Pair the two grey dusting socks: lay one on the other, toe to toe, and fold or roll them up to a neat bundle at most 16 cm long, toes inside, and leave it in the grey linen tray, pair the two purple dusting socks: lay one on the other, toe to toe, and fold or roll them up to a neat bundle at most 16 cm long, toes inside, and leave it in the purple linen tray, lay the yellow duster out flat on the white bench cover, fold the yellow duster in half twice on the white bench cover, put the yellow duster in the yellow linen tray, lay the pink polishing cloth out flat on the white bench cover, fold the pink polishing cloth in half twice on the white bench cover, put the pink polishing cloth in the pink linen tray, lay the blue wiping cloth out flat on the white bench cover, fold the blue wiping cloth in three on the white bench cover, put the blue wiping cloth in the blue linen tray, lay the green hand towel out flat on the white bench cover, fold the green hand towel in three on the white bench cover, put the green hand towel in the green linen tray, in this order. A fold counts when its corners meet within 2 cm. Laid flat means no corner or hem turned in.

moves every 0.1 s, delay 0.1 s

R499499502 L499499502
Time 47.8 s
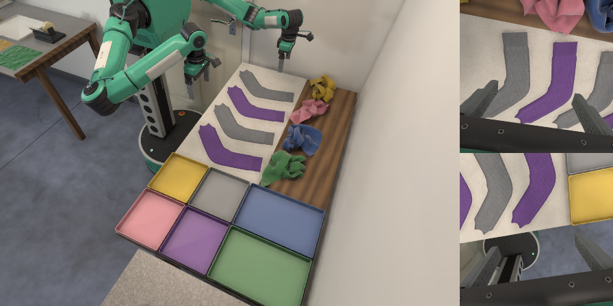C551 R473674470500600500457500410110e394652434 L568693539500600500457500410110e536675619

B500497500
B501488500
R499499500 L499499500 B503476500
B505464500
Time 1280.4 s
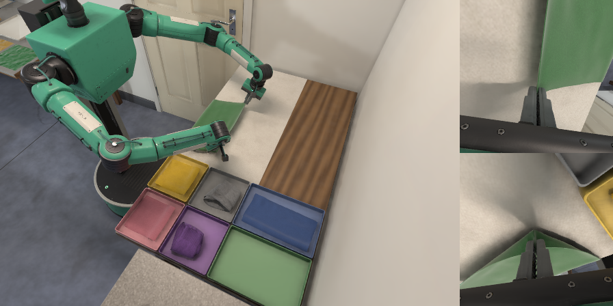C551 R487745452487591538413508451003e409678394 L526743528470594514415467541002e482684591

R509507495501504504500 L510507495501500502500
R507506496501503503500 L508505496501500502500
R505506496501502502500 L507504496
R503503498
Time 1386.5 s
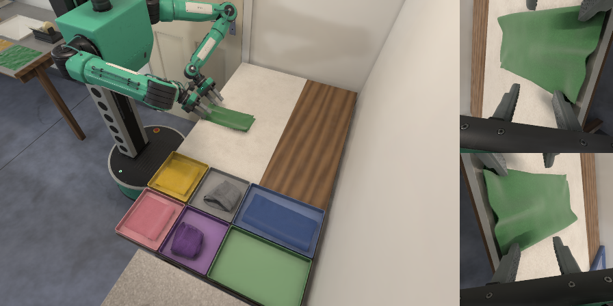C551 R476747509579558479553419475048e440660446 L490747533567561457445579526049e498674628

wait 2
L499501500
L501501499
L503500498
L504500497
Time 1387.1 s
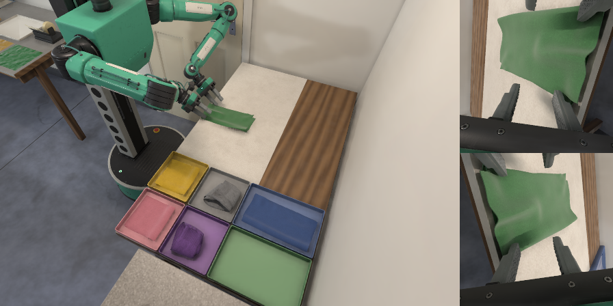C551 R476747509579558479553419475049e440660446 L490747533566561457444579526049e498674628

L505500497
L505500497
L505501497
L503500498
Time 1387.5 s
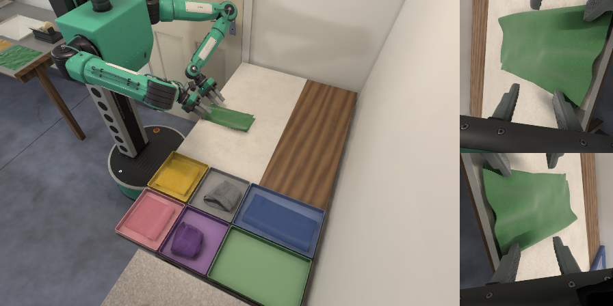C551 R476747509579558479553419475049e440660446 L492747532566561457444579527049e498673627

L501500499
hold
L500500499
hold
R499499500
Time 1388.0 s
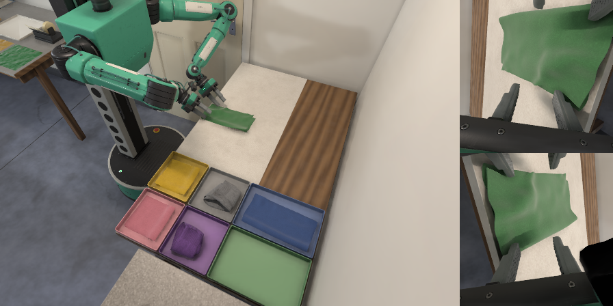C551 R476747509579558479553419475049e440660446 L493747532566561457444579527049e498673627

R499496500 L499496500
R500492499 L498492501
R502489497 L497491504
R504489495 L497493507
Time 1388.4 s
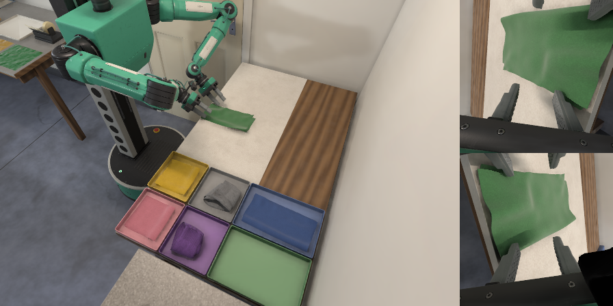C551 R476745509578558479553419475049e440658446 L492745533566562457444579527050e498672628

R504493495e499490497 L497498507
R504499495 L497502504e500500501
R502505497 L497505502e500502497
R501509498 L498506500e500503497
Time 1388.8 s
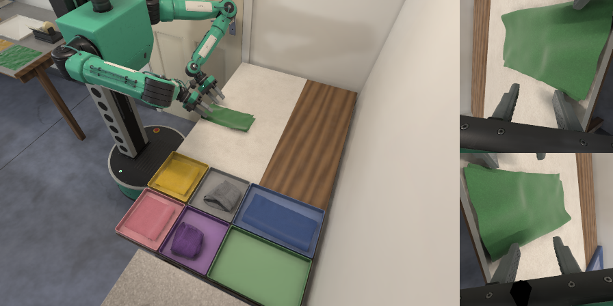C551 R478744507578558479553419475049e439656445 L492746535566561457444579527050e498672630

R499509500e499513498 L499506500e499504498
R499507500e497516495 L499505500e500503499
R497504500e496515493 L497502500e500502499
R496501501e496512494 L496501501e500502499
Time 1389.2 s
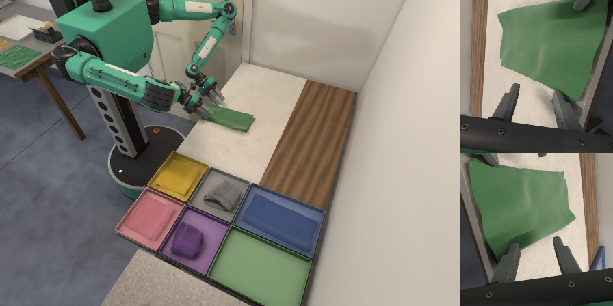C551 R478747507578558479553419475049e439662443 L492748535566561457445579527049e498673630

R495501502e497509497 L495501502e500502499
R494501502 L493501503e499502500
R493501503 L492501503e499503499
R493501503 L492501503e499503499
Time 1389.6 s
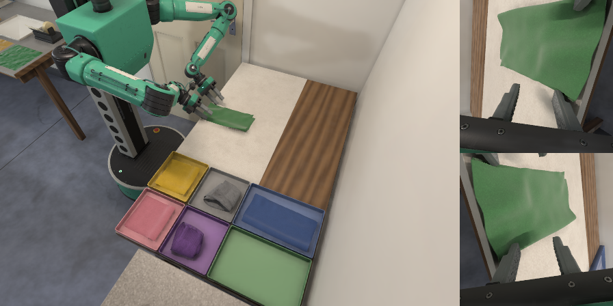C551 R477747508579558479553419475048e438664443 L490748536567561457445579526049e498674630

L494501501e500502499
R496501500 Le500500499
R497501500
hold
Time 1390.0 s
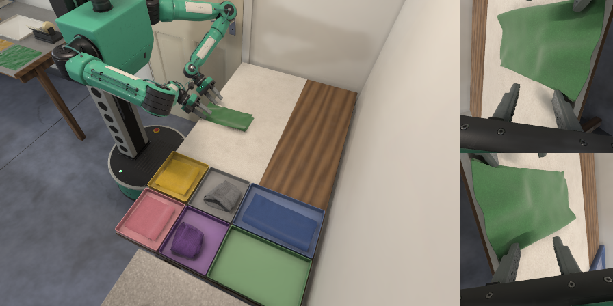C551 R476747508579558479553419475048e438664443 L489748536567561457445579526049e497674630

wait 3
R496501501 L496501501
R494501501 L494501502
R492501502 L492501503
R491501503 L492501504
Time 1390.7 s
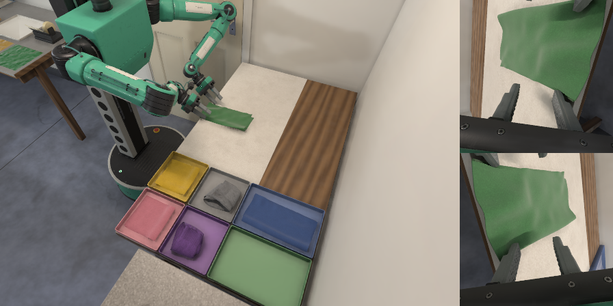C551 R475747509579558479553419475048e438665443 L488748536567561457445579526049e497675630

R491501503 L492501504
R491500503 L491501503
R491500503 L491502503
R492501503 L493502502e497507503
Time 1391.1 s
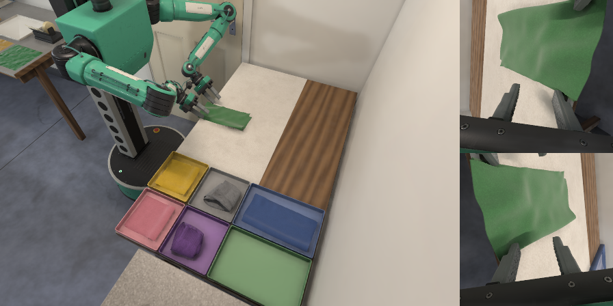C551 R472747510579558479553419475048e438666444 L486748538567561457445579526049e497676630

L495501502
hold
hold
hold
